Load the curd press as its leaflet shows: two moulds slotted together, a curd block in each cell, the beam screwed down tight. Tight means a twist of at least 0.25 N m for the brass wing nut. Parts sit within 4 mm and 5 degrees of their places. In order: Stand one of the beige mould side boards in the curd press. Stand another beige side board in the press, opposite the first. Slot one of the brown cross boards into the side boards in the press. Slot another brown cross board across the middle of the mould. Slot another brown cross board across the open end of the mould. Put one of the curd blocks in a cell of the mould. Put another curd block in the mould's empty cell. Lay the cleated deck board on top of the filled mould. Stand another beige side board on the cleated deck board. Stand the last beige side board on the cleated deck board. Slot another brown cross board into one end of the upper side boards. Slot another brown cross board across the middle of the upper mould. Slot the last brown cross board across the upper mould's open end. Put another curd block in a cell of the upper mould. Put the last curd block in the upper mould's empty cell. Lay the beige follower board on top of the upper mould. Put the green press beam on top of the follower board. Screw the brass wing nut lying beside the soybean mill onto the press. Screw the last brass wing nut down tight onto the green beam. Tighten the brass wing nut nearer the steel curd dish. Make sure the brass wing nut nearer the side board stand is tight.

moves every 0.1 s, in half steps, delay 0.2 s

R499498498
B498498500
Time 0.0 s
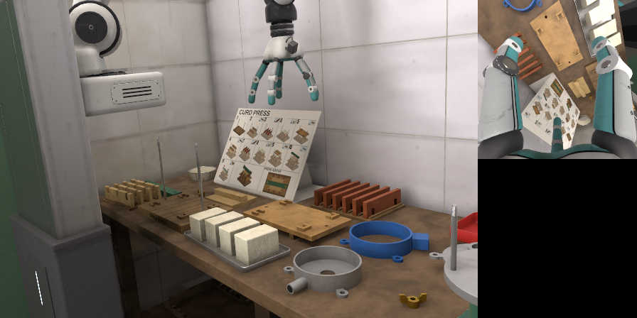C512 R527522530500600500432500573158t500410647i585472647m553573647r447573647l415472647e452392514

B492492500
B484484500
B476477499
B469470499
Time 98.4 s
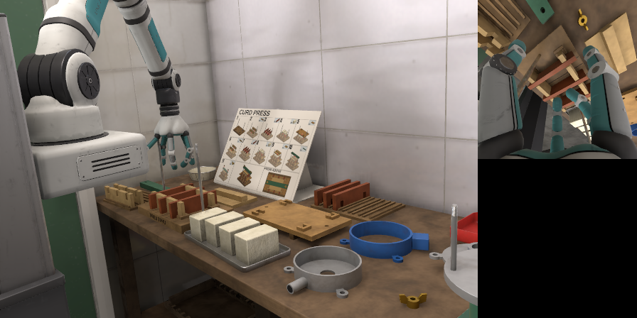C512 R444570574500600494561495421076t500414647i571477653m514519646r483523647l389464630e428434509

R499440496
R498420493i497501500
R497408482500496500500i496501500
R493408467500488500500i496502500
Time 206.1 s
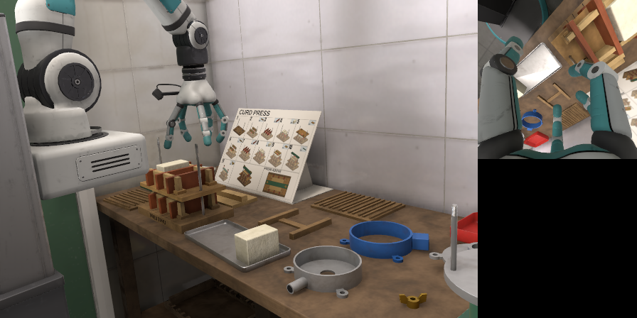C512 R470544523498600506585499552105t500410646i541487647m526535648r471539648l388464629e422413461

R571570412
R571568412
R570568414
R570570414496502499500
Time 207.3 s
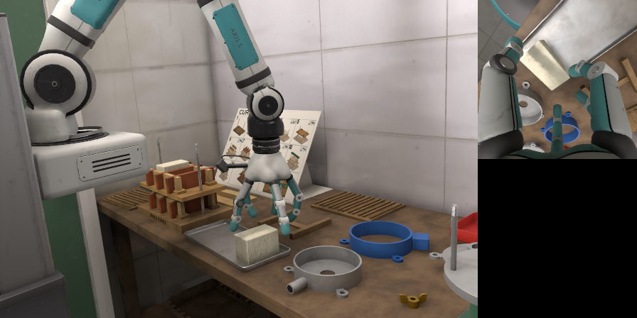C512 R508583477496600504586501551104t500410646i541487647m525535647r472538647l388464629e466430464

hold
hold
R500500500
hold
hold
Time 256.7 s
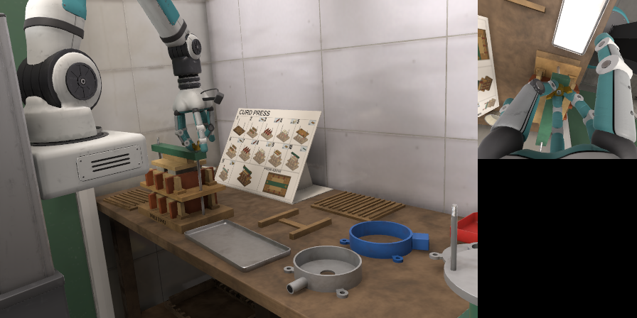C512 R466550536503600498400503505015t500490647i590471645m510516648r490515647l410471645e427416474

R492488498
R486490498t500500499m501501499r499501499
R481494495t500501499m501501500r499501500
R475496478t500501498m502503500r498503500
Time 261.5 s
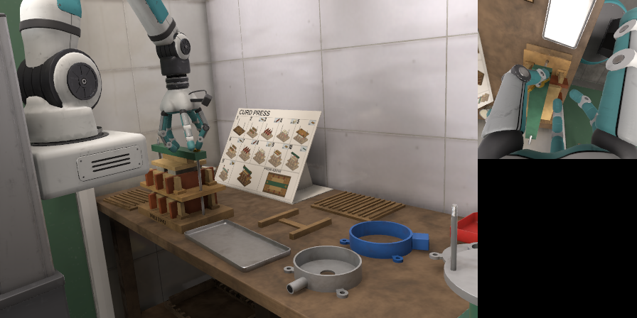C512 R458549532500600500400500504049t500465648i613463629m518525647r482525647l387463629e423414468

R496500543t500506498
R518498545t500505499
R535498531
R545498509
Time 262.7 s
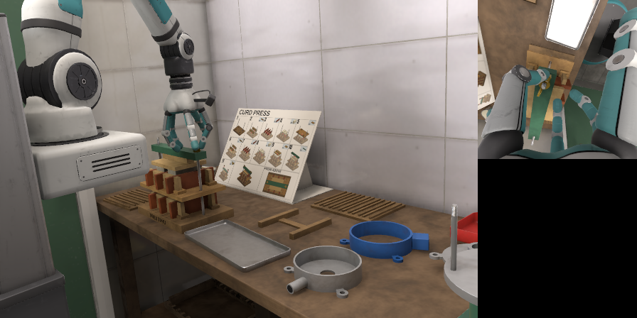C512 R460549532500600500400500504049t500465648i613463629m518525647r482525647l387463629e424415469

Rt500504499
Rt500505498
Rt500505498
Rt500505498
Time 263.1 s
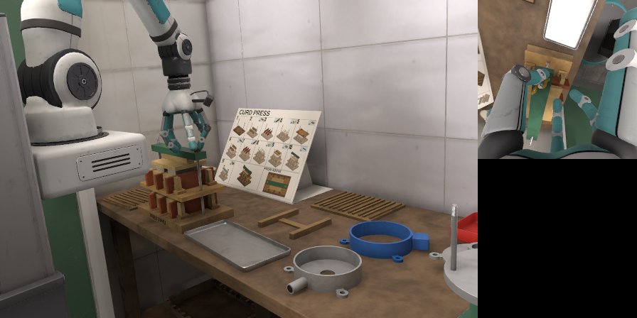C512 R459549532500600500400500504049t500465648i613463629m518525647r482525647l387463629e424415469

Rt500505498
Rt500506498
hold
hold
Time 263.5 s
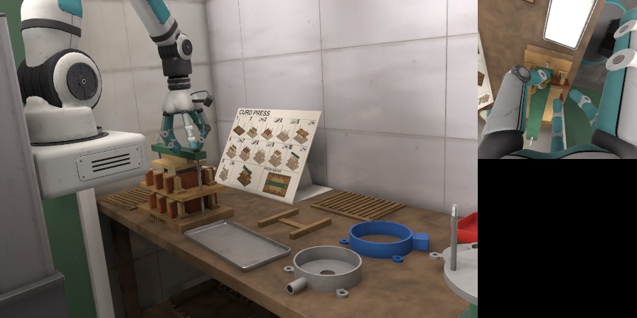C512 R459549532500600500400500504048t500467647i613463629m518525647r482525647l387463629e424415469

Rt500505499
Rt500505499
hold
Rt500505498
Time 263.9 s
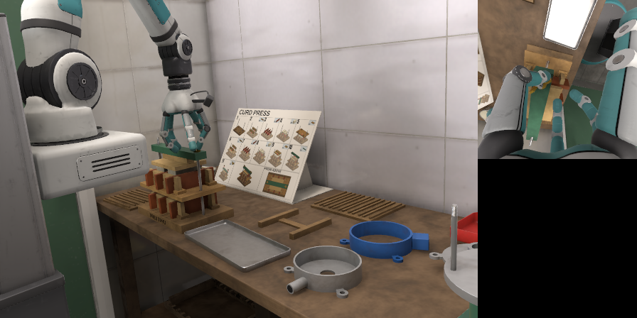C512 R459549532500600500400500505046t500468647i613463629m518525647r482525647l387463629e424415469

hold
Rt500504498
Rt500502498m501501500r499501500
R499496498
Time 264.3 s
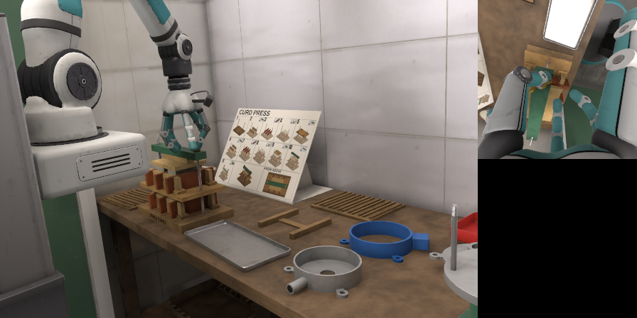C512 R459549532500600500400500505046t500470647i613463629m518525647r482525647l387463629e424415469

R499494498t500501499
R501494498
R501488498
R501478498t500501500
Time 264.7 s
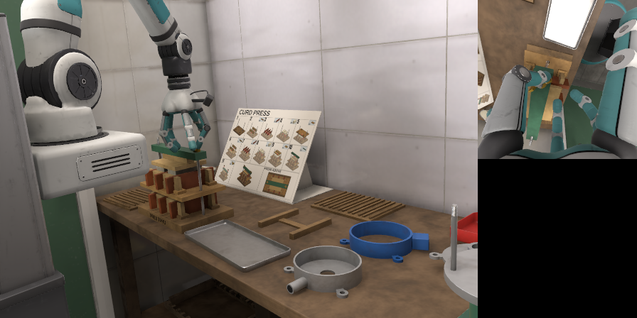C512 R459549532500600500400500505048t500469646i613463629m519526647r481526647l387463629e424415469

R501468498
R499460496t500499500
R501468496t500498501
R501486496
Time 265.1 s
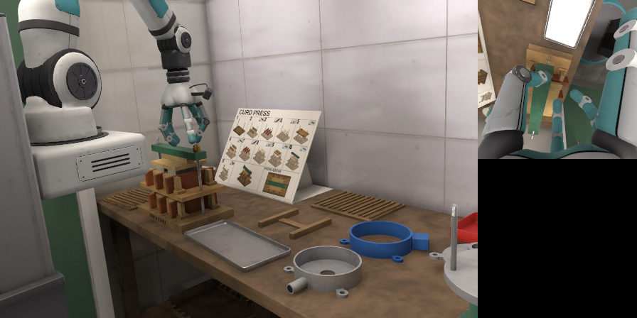C512 R459545532500600500400500505047t500470646i613463629m519526647r481526647l387463629e422414466

hold
hold
hold
Rt500504500i502499497m498497500r502497500l498499497
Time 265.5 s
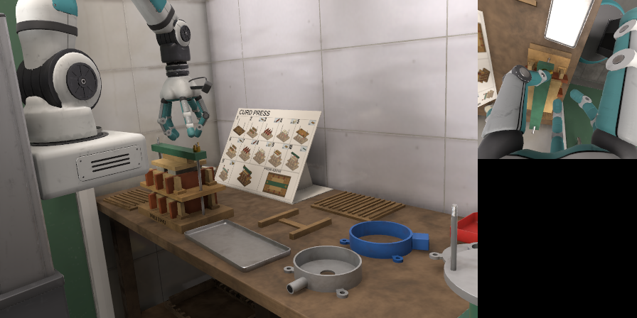C512 R459541532500600500400500505049t500468647i613463629m519526647r481526647l387463629e421413463

Rt500506500i500500499l502500501
Ri493502506l507502506
R501498498i493502506m498497500r502497500l507502506
Ri493502506l507502506
Ri493502505l507502505
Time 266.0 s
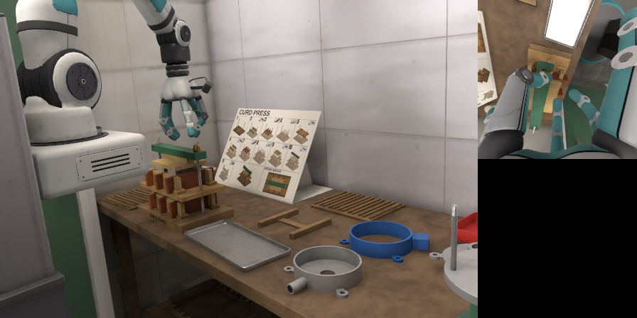C512 R459541532500600500400500505041t500473647i612464630m517524647r483524647l389464630e421413463

Ri493502505m499499500l507502505
Ri493502505l507503505
Ri493503505l507503505
Ri493503504l507503504
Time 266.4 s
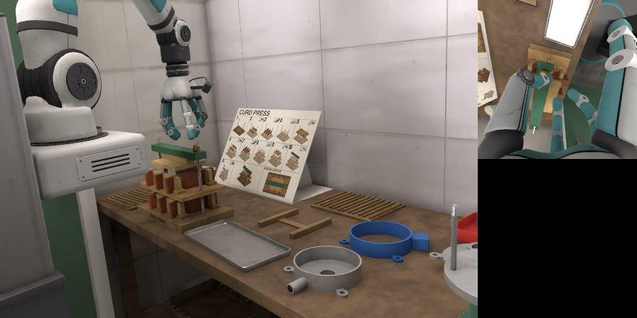C512 R459541532500600500400500505038t500473647i604466636m516522647r484522647l396466636e421413463

Ri493503504l507502504
Ri492502504l508502504
R500498500i492502504l508502504
R501496519500498500500i492502504l508503504
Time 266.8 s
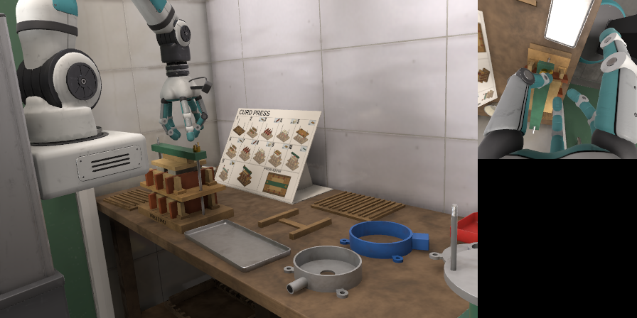C512 R459541532500600500400500505037t500473647i594470642m516521647r484522647l405470642e421413463

R504496545i492503503l508503503
R506494574500494500500i492503503l508503503
R507494600500492500500i492503503l508503503
R508494612500492500500i492503503l508503503
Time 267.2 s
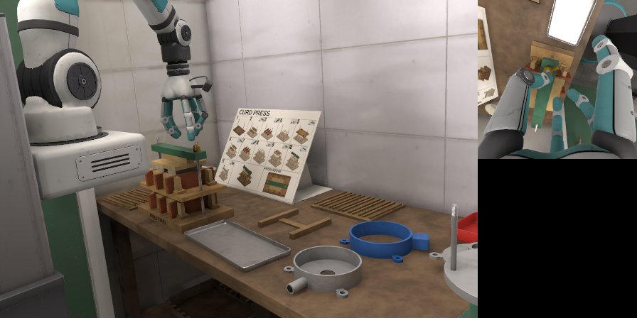C512 R459540537500600500400500504037t500473647i585472647m516521647r484522647l415472647e422414467

R508492619502492501500i492503502l508502502
R507492621502490501500i492502502l508502502
R506498618502488501500i492502502l508502502
R504516616502486501500i492502502l508503502
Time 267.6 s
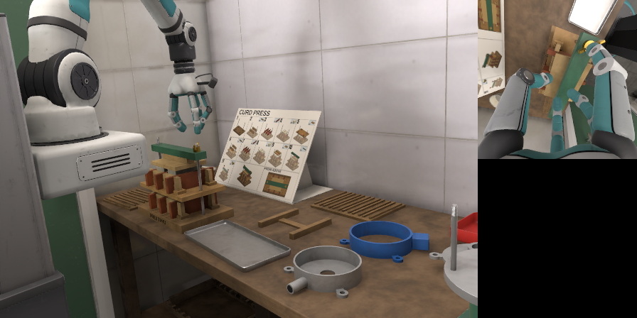C512 R461539561500600499400500497037t500473647i576476650m516521647r484522647l424476650e428419484

R502536609502480499500i492503501l508503501
R499564591502474499500i493502501l507502501
R495588569502470501500i495502500l506502501
R494606544502468501500i495502500l505502500
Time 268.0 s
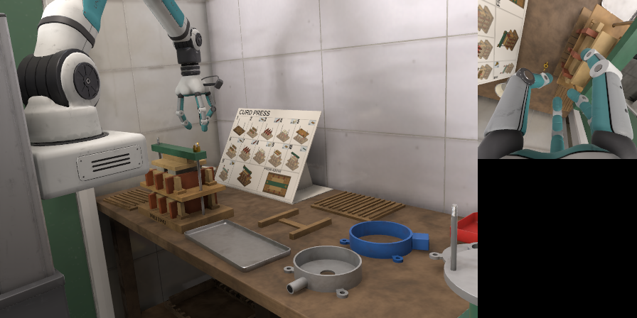C512 R462543587500600499401500486037t500473647i566478652m516521647r484522647l434478652e432431503

R492616523504466499500
R491620510504466499500i496501500l503501500
R490620506502466501500i496501500l503501500
R491610504502472501500
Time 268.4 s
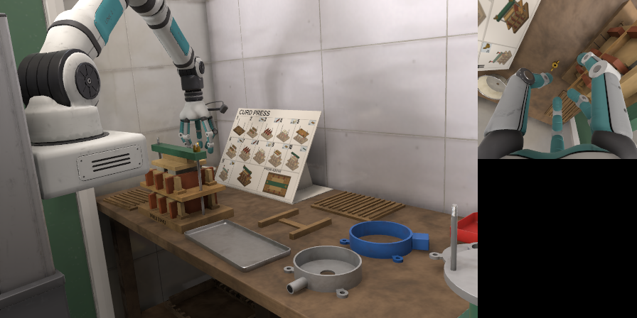C512 R461562598500600499406499466037t500473647i561480652m516521647r484522647l440481652e435445518

R493592502502478499500i497501500
R496564499502488499500i498501499l502500499
R499540498502496501500
R501518496i498501499l502500499
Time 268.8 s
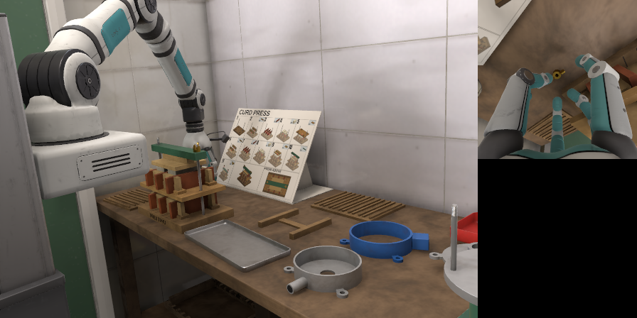C512 R459590601500600499417500444037t500473647i557482652m516521647r484522647l443482652e437459527

Ri497501499l503501499
hold
Ri497501499l503501499
R499498498i497501499l503501499
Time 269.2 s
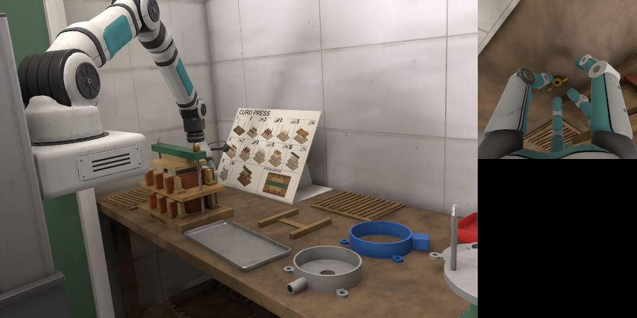C512 R459595601500600500418500442037t500473647i554483651m516521647r484522647l446482651e438462529

R498506499i497501499l503501499
R498516499i497501499l503501499
R501522498500498500500i497501499l503501499
R501524498i497501499l503501499
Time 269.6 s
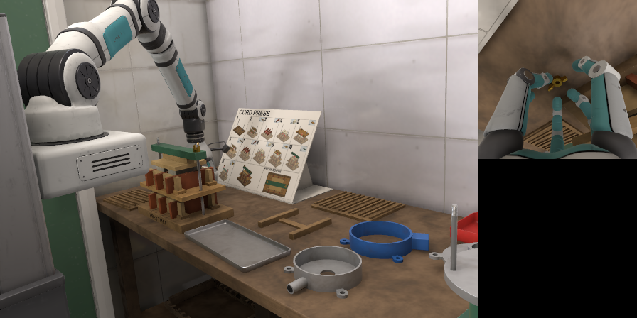C512 R458597601500600500418500442037t500473647i549484650m516521647r484522647l450483650e437463529

R501520498i497501499l503501499
R499516498i497501499l503501499
R499508498
Ri498501499l502501499
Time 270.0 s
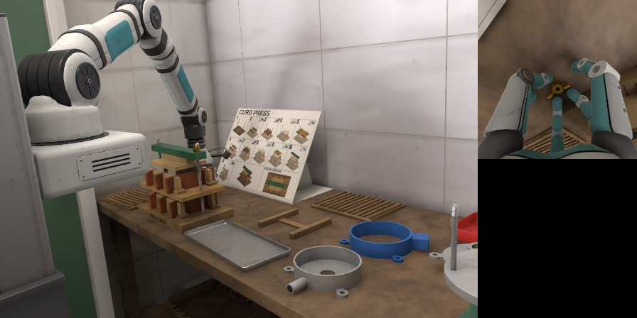C512 R458602601500600500419500442037t500473647i546485648m516521647r484522647l453485649e438467531

Ri498501499l502501499
hold
Rt500505501m498497501r502497501
Rt500506500m498497500r502497500
Rt500506500m498497500r502497500
Rt500506499m498497500r502497500
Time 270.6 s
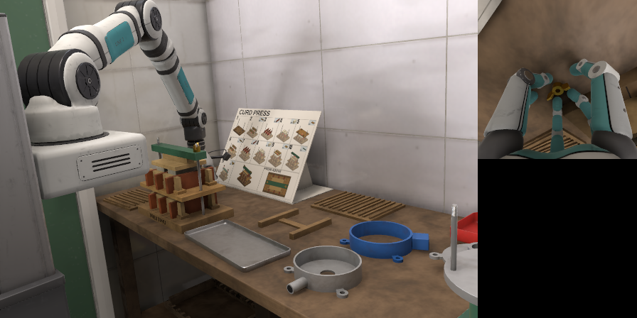C512 R458603601500600500419500442036t500474647i543486647m515521647r484521647l456486647e438468531

Rt500506499m498497500r502497500
Rt500506499m498497500r502497500
Rt500506499m497496499r503497499
Rt500506499m497496499r503496499
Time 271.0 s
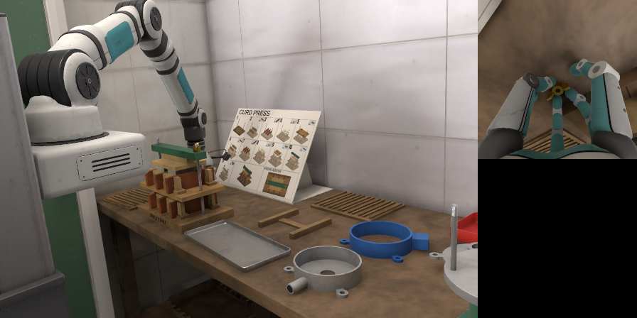C512 R458603601500600500419500442026t500482647i543486647m513518647r487518647l456486647e438467531

Rt500506499m497496499r503496499
Rt500506499m496495498
Rt500506499r503496499
Rt500507498r503495498
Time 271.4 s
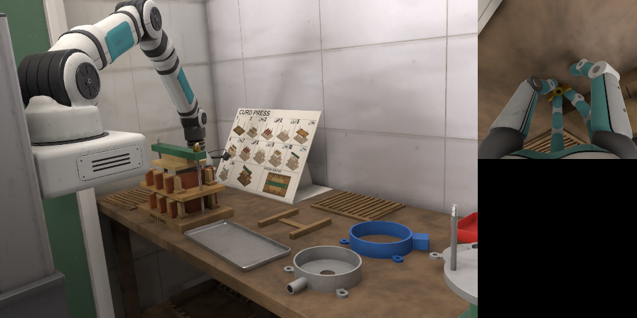C512 R458602601500600500419500442018t500487647i543486647m511516648r489515647l456486647e438467531

Rt500508497
R499498496
R499484496
R501466498
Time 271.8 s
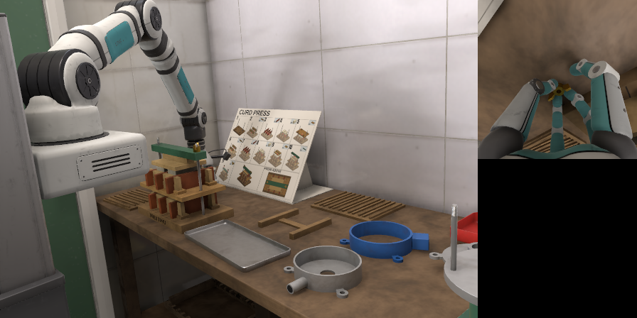C512 R458602601500600500419500442017t500488648i543486647m511516648r489515648l456486647e438467531

R501438498500502500500
R499418498500504500500
R495404495500510500500
R490398491500520500500
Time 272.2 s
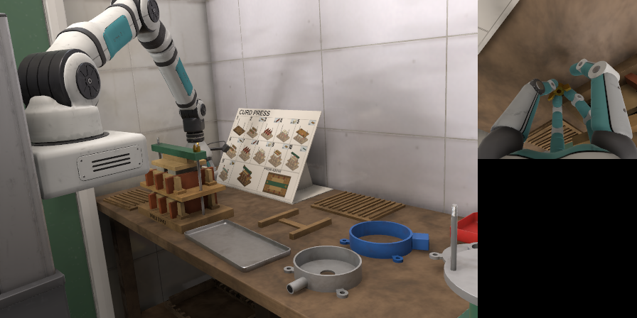C512 R458593601500600500418500443017t500488648i543486647m511516648r489515648l456486647e437462529

R485394485500536500500
R478392481500550500500
R471392477500566500500
R465392471498578501500
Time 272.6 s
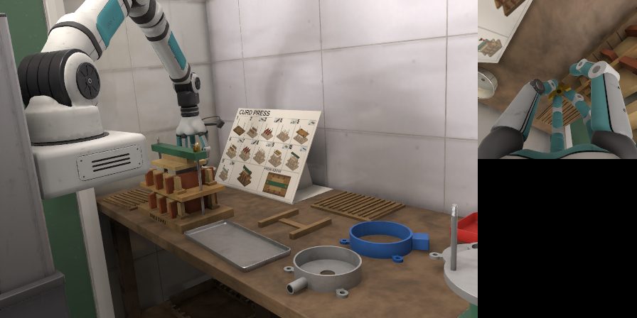C512 R456571599500600501408500461017t500488648i543486647m511516648r489515648l456486647e434448521

R460394466498586501500
R453400462500590500500
R439424451500584500500
R430452447499572502500
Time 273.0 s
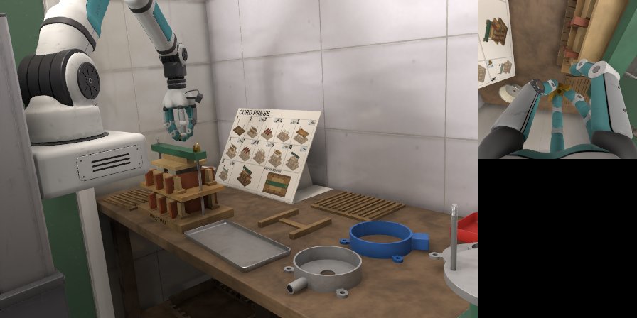C512 R448548593500600500402500519017t500488648i543486647m511516648r489515648l456486647e428434509

R435480450498554501500
R449500460498536501500
R471516477499520502500
R488522490500508500500
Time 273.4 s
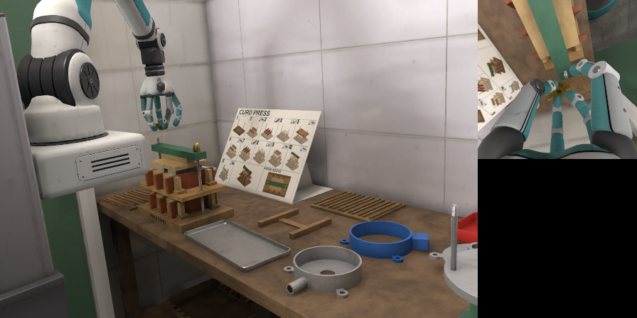C512 R434540582501600500422500563017t500488648i543486647m511516648r489515648l456486647e422424497

R497516495
hold
hold
hold
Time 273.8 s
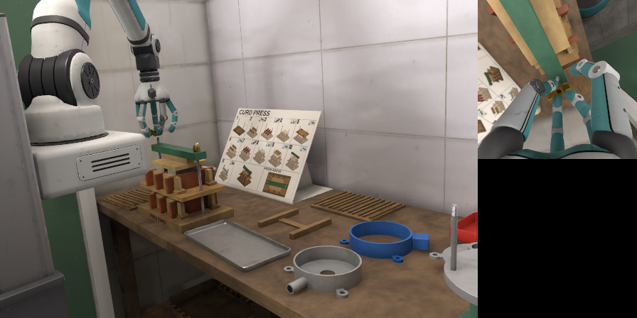C512 R431544581500600500426501568017t500488648i543486647m511516648r489515648l456486647e420424496

hold
Rt500505497i528491502m497495498r503496498l472491502
Rt500510494i566478485m495492495r506492495l434479485
Rt500515491i555482488m492488493r508489493l445482488
Rt500516491i527491491m491487492r509487492l473491491
Ri499500501l502500501
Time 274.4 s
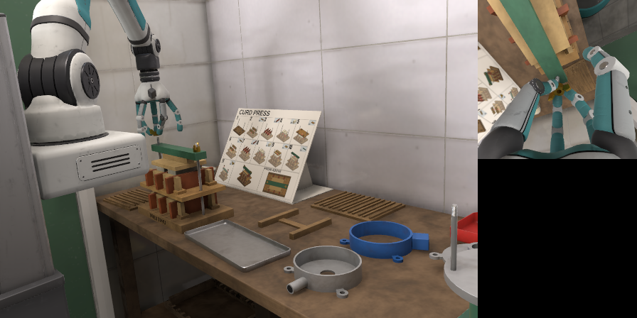C512 R431544581500600500426500568017t500489648i571477649m511516648r489515648l428477650e420424496

Rm491487492l505502503
Ri493502504r509489493l504501502
Ri494502503l504502502
Rl505502502
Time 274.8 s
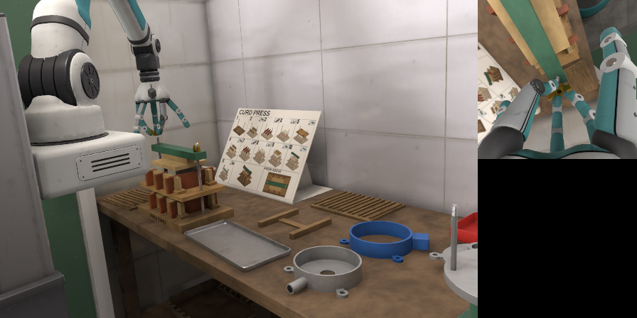C512 R431544581500600500426500568016t500489647i595469642m511516648r489514647l404469642e420424496

hold
R502498494498500499500i498501501l504501502
R504498495
R505498495496500499500
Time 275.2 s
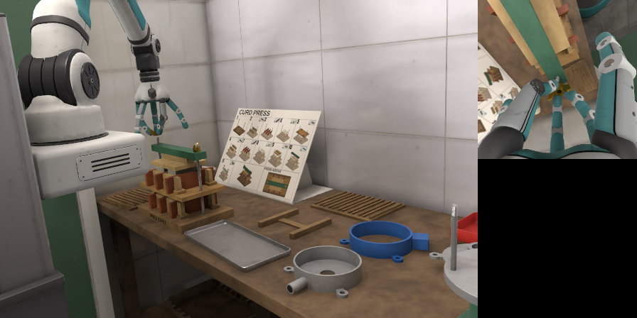C512 R431544581500600500426501568016t500489647i591471644m511516648r489514647l409471644e420424496

R504498495
R502506494
R501514496
R501518496
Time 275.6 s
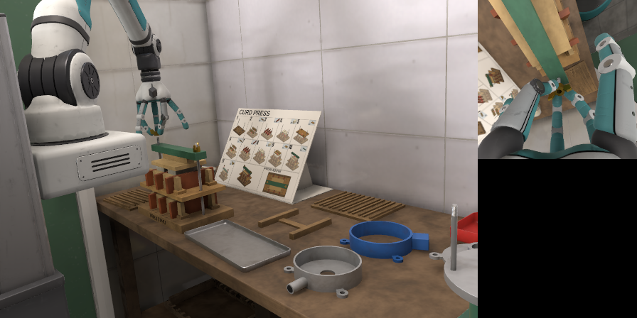C512 R432544580501600497426503568016t500489647i590471645m511516648r489514647l411471645e421425497

R501518496
R499516496
R499514498
hold
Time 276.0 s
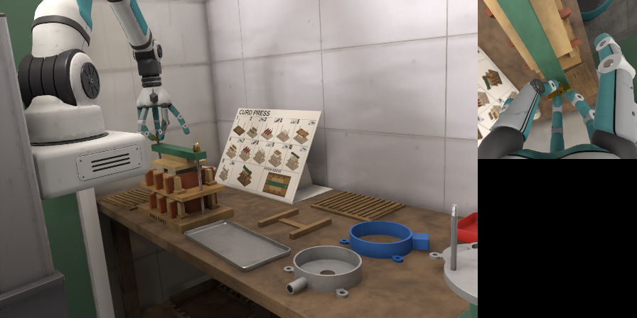C512 R432548580501600497426503567016t500489647i590471645m511516648r489514647l411471645e421426499

hold
Rr510490493
hold
Rt500511494m493490494r508493495
R499500496502500501500t500504498m498496498r502497498
R499500496506500502500t500499500m500501500r499500500
R497494497
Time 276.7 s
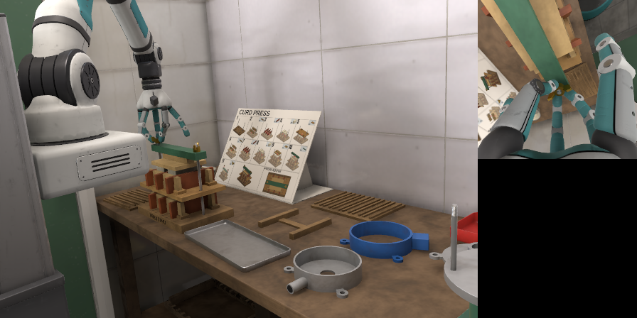C512 R432549580501600497426502567016t500489648i590471645m511516648r490514647l411471645e421426500

R494488500m501501500r500501500
R488488507t500500499r500501500
R483492508t500499499m502502500r499503500
R471494500t500496497i508497496m503504499r497505499l492497496
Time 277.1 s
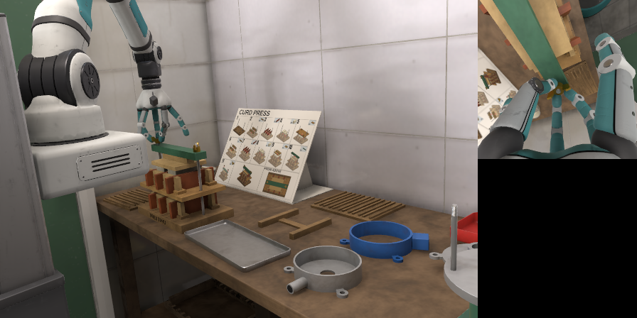C512 R432549580500600500426500568020t500486649i590471645m511517648r488515648l411471645e421426499

R459496492t500494495i515495491m505506499r495507499l487496492
R454496501t500493494i516495490m506507499r494508499l487496492
R460498518t500490495i514495490m506508500r494509500l487496491
R476498533t500493496i510497492m504505500r496505500l490497493
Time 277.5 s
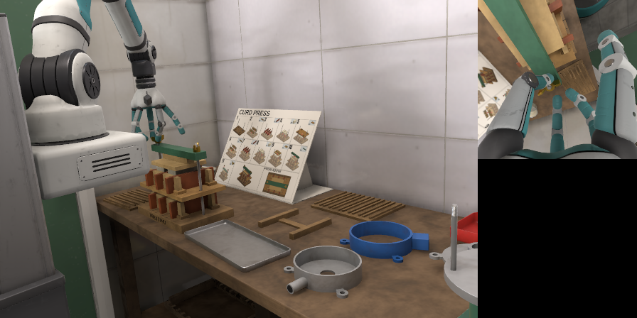C512 R428548581500600499426501568030t500476649i593470643m513519647r487518647l407470643e419425498

R494498542501502502500m502502500r499502500l492497494
R516498538t500502499i503499497m500499500l494498495
R535496529502504501500t500504500i502499498m499498500r501499500
R545496511502504499500t500505501
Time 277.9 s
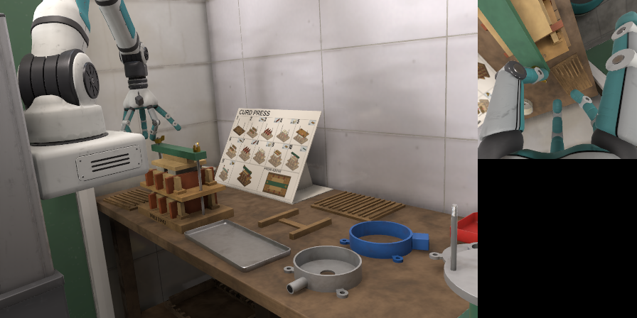C512 R421548587500600500427500568053t500463644i611464631m520527647r481526646l391465632e417428503

R548500491500504500500t500503501m499499500
R537500471500504500500t500500503
R521500456500506500500
R497500453500506500500t500496504
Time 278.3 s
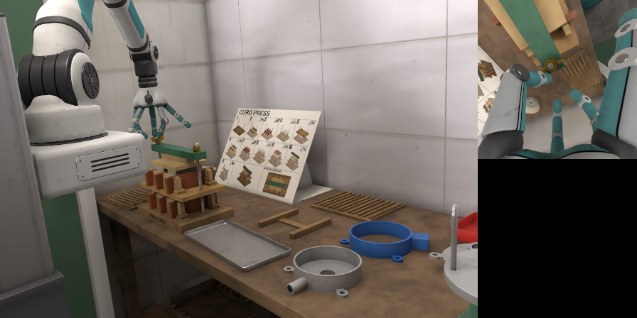C512 R428548590500600500429500571045t500471643i612464629m519525647r482526646l389464630e420430505

R479500459500506500500t500495503
R463498475500506500500
R456498494500506500500t500498501
R462498516500506500500
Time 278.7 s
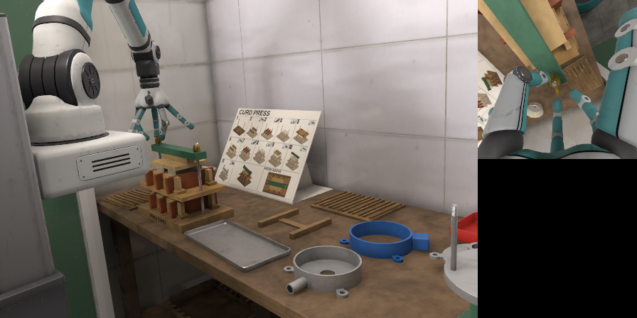C512 R429548582500600500432500574046t500469647i612463629m519525647r482525646l389464631e420426499

R474500532500504500500
R494500542500504500500t500503499
R513498541500506500500t500505499
R533498530502506501500t500506498
